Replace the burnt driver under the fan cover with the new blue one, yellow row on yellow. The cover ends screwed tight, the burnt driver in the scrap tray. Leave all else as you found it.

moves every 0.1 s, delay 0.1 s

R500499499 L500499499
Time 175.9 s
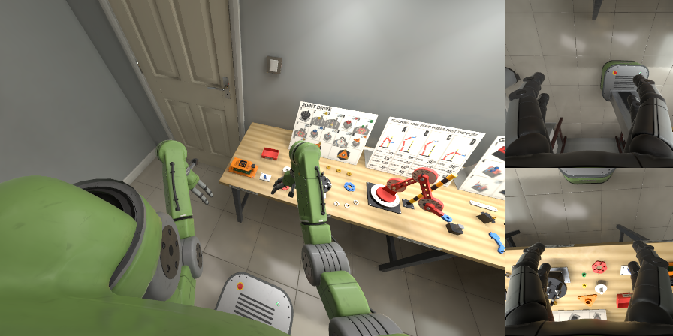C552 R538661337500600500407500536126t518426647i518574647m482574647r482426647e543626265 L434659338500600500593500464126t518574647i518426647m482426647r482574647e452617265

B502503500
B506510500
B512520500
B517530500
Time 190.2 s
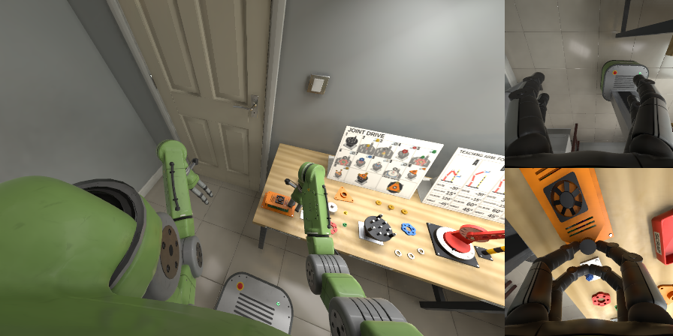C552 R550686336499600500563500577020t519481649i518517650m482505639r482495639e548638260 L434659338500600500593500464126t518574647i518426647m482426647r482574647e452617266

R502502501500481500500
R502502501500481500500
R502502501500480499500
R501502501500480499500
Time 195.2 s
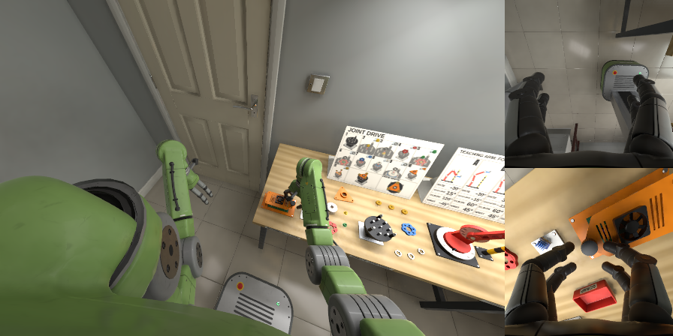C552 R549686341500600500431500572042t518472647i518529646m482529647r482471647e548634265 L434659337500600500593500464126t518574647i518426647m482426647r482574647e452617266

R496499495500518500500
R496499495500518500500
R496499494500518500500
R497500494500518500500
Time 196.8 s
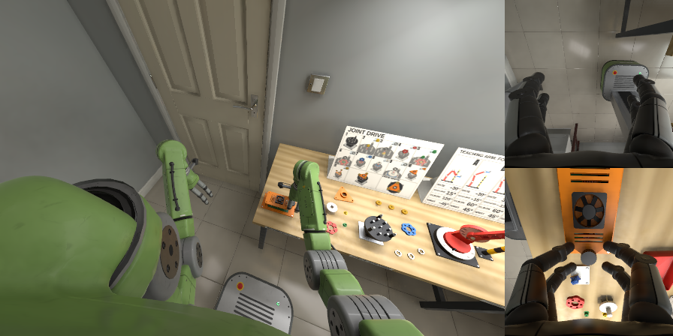C552 R547686338500600500533500594042t518472647i518529646m482529647r482471647e546636262 L434659337500600500593500464126t518574647i518426647m482426647r482574647e452617266

R501500499500519500500
R501500499500519500500
R500500499500517500500
R500500499501510500500
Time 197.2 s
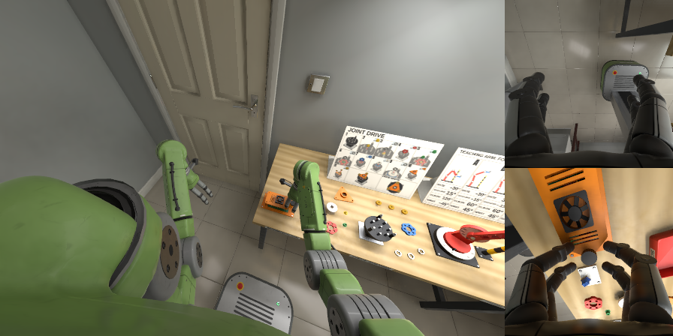C552 R547686338500600500558500581042t518472647i518529646m482529647r482471647e546636262 L434659337500600500593500464126t518574647i518426647m482426647r482574647e452617266

hold
hold
R500500499500500500500t500503500i500498500m500497500r500503500
R501499499t500505500i500495500m500495500r500505500
Rt500505500m500495500r500505500
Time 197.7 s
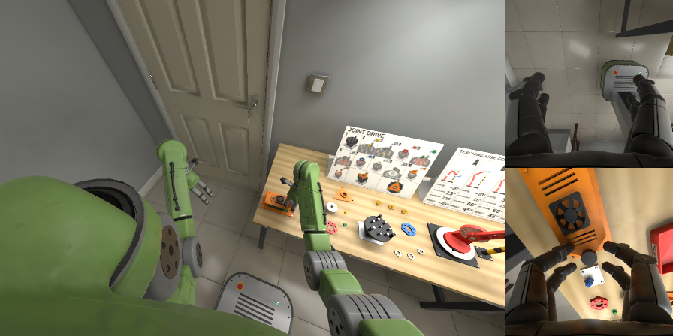C552 R546686338500600500563500578041t518472647i518529646m482528647r482472647e546636262 L434659338500600500593500464126t518574647i518426647m482426647r482574647e452617266

Rt500505500i500496500m500495500r500505500
Rt500505500i500496500m500495500r500505500
Rt500505500i500496500m500495500r500505500
Rt500505500i500496500m500495500r500505500
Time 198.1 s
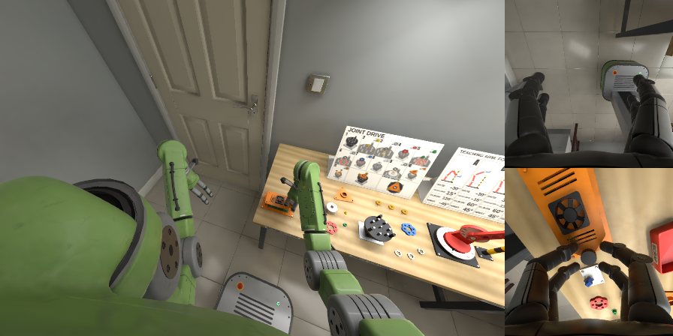C552 R547686338500600500563500578029t518479647i518524646m482522647r482478647e546636262 L434659337500600500593500464126t518574647i518426647m482426647r482574647e452617266

R501500499t500505500i500496500m500495500r500505500
Rt500505500i500496500m500495500r500505500
Rt500505500i500496500m500495500r500505500
Rt500505500i500496500m500495500r500505500
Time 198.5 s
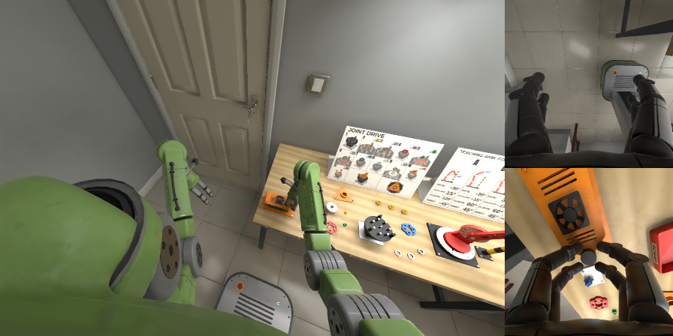C552 R547686338500600500563500578018t518485647i518519646m482516647r482484647e547636262 L434659338500600500593500464126t518574647i518426647m482426647r482574647e452617266

Rt500505500i500496500m500495500r500505500
Rt500505500i500496500m500495500r500505500
Rt500505500i500496500m500495500r500505500
Rt500505500i500496500m500495500r500505500
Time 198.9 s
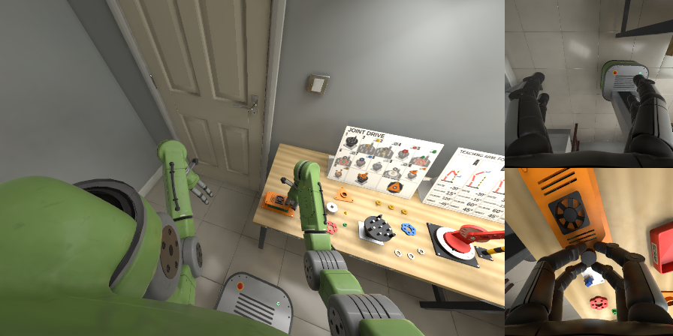C552 R547686338500600500563500578008t518491647i518514646m482511647r482489647e547636262 L434659338500600500593500464126t518574647i518426647m482426647r482574647e452617266

Ri500496500m500495500r500505500
Ri500495500
Rt500503499i500495500
Ri500495500
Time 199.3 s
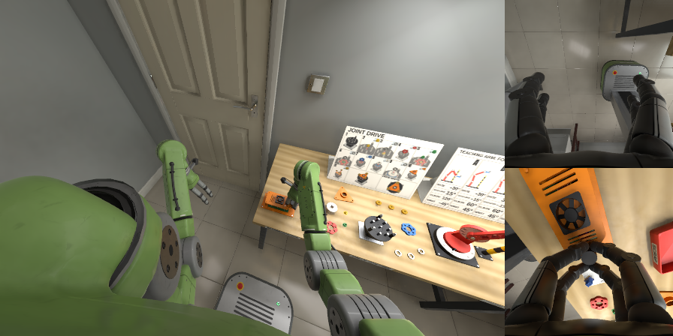C552 R547686338500600500563500578001t518493648i518510647m482507647r482493647e547636262 L434659338500600500593500464126t518574647i518426647m482426647r482574647e452617266

Rt500508496i500492496m500490495r500510495
Rt500520489i500476486m500473484r500527484
R501500499500499500500t500525485i500468479m500465477r500535477
R501499499500492500500t500524485i500469479m500466477r500534477
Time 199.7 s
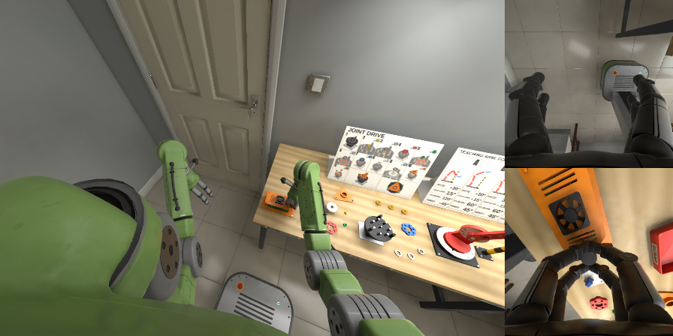C552 R547686338500600500563500578000t519496646i518506646m482505647r482495646e547636262 L434659338500600500593500464126t518574647i518426647m482426647r482574647e452617266

R501499498500485500500t500524485i500468479m500465476r500535476
R501499498500482500500t499525485i500467478m500464475r500536475
R501499498500481500500t499525484i500466477m500464474r500537474
R501499498500481500500i500465476m500463473r500537473
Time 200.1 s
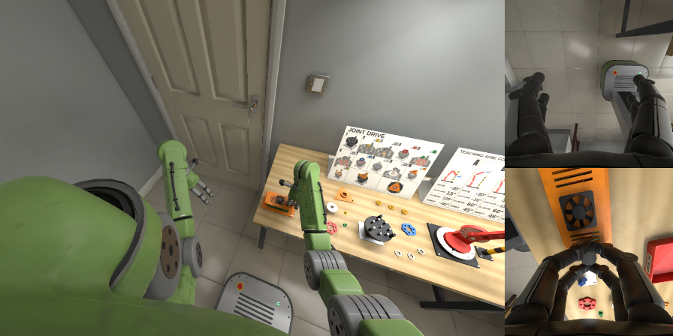C552 R547686338500600500544500590000t519497646i518506646m482505646r482495646e547636262 L434659337500600500593500464126t518574647i518426647m482426647r482574647e452617266

R501499498500481500500t500526483i500464475m500462472r500538472
R501499498500481500500t500527482i500463473m500461470r500539470
R501499498500481500500t500527481i500462472m500460469r500540469
R501499498500481500500t499528480i500462471m500459468r500541468
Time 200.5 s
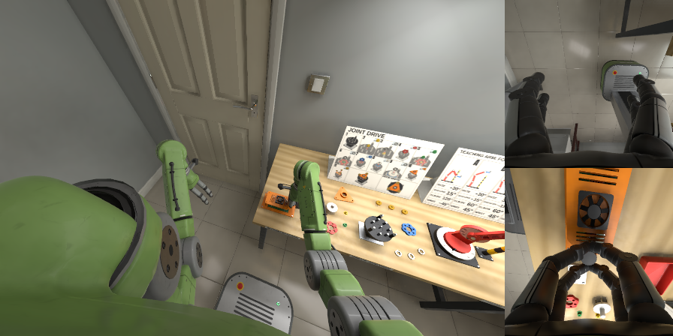C552 R547686338500600500517500598000t519497646i518506646m482505646r482495646e547636262 L434659337500600500593500464126t518574647i518426647m482426647r482574647e452617265

R501500498500481500500t499529480i500461470m500459467r500541467
R501500498500481500500
R501499498500481500500
R501500498500481500500
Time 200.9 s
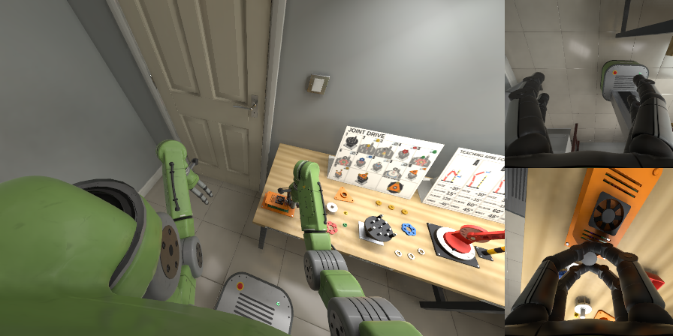C552 R547686338500600500489500599000t519497646i518506646m482505646r482496646e547636262 L434659337500600500593500464126t518574647i518426647m482426647r482574647e452617266

R501500498500481500500
R501500498500481500500
R502500499500481500500
R502500499500481500500
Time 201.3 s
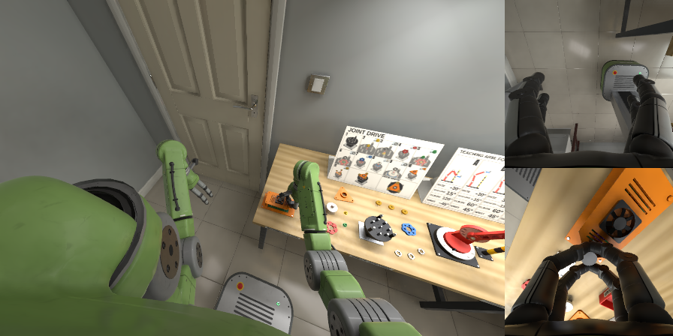C552 R547686338500600500461500592000t519497646i518506646m482505646r482495646e547636262 L434659337500600500593500464126t518574647i518426647m482426647r482574647e452617266

R501500499500481500500
R501500498500481500500
R502500498500481500500
R502500499500481500500
